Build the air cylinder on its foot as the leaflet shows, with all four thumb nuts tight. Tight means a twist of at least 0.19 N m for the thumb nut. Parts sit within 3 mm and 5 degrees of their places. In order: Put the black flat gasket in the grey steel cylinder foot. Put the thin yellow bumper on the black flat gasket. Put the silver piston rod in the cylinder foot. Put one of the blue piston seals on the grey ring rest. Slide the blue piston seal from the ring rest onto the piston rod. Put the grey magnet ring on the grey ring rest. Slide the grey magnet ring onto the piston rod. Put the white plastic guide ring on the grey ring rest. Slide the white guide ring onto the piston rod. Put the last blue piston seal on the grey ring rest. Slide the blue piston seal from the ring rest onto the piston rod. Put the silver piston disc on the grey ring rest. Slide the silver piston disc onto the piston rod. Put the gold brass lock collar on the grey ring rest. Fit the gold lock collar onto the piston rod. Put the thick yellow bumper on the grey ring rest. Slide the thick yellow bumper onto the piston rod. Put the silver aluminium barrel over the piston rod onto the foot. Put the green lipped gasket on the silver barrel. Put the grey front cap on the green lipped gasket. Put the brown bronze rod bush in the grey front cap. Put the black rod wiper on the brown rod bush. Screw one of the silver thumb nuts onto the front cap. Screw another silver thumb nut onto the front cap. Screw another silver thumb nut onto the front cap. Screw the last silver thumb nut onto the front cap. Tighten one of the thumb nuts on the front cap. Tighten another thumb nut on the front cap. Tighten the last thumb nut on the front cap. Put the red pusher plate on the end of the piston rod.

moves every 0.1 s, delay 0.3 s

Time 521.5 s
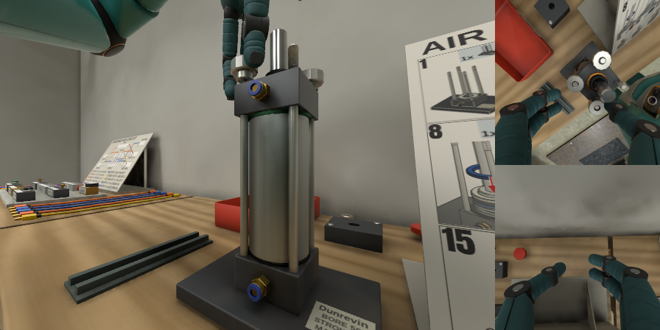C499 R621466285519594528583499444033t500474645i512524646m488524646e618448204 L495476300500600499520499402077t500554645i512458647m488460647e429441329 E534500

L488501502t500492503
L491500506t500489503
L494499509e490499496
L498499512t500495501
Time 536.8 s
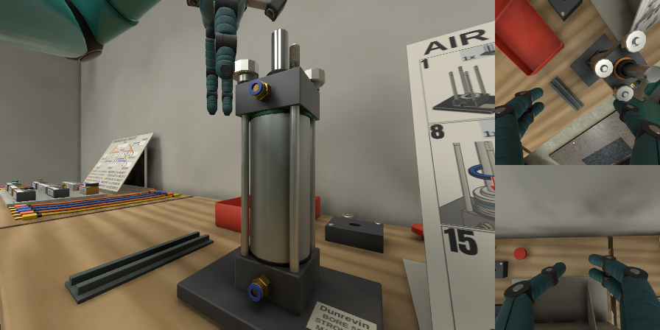C499 R621466285520594528583499444033t500474645i512524646m488524646e619448204 L488477307500600500518500402101t500560646i512442647m488442647e421443328 E534500

L510501506t500502500
L497500507t500503500
L482500498t500504500
L476500485
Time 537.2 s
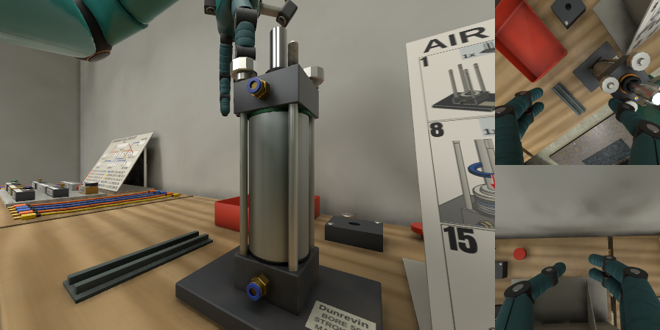C499 R621466285519594528583499444033t500474645i512524646m488524646e618448204 L493477310500600500519500402096t500555646i512442647m488442647e424443329 E534500

L487500473
L503500467
L521500477
L530499493e533493507
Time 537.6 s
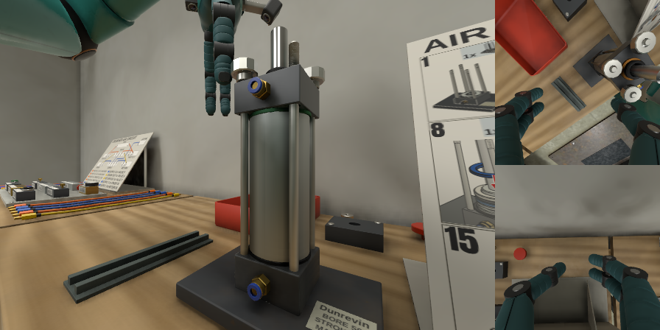C499 R621466285519594528583499444033t500474645i512524646m488524646e618448204 L486477305501600501520501402100t500559646i512442647m488442647e419443327 E534500

L520500505
L504501509
L493501505
L490500500
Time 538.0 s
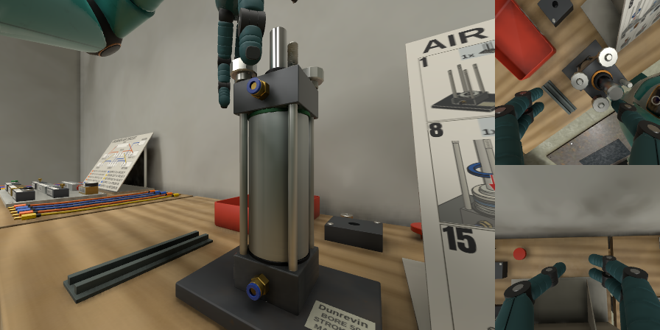C499 R621466285519594527583499444033t500474645i512524646m488524646e618448204 L495477300500600501520501402100t500559646i512442647m488442647e429440329 E534500

L489500500t500498500
L488500503t500497500
L489500507
L491500510t500496500
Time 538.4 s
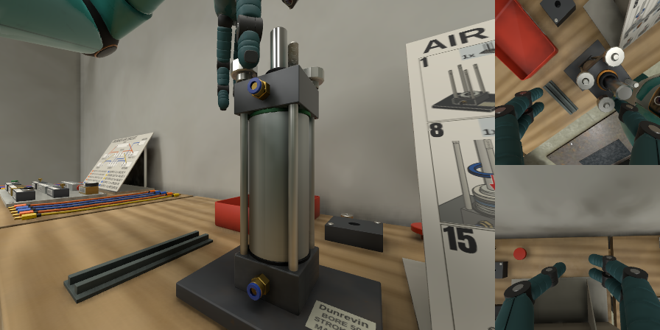C499 R621466285519594528583499444033t500474645i512524646m488524646e618448204 L492477301501600500520500402102t500561646i512442647m488442647e426441328 E534500

L496500513t500494501
L501500514
L507501514t500493501
L512501512t500493501
